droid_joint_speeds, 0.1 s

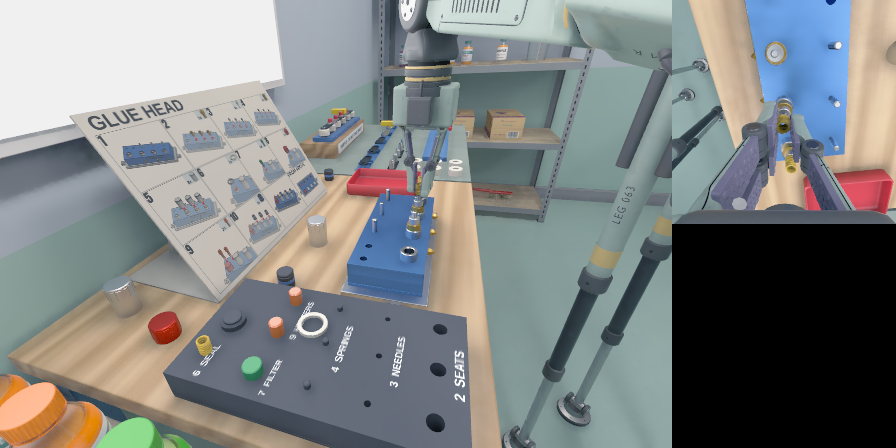R joints -20 114 70 117 -120 -95 -140, 496 -276 79, 0 0 -100, 61 -79 0, 11. Torso joints 587. Base. Camera 828 105 277, -37 -80 -48, -89 45 -6

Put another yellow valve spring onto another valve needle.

[0.00, -0.02, 0.03, 0.03, 0.03, 0.03, -0.01, 0.95, 0.000, 0.000, 0.000, 0.00]
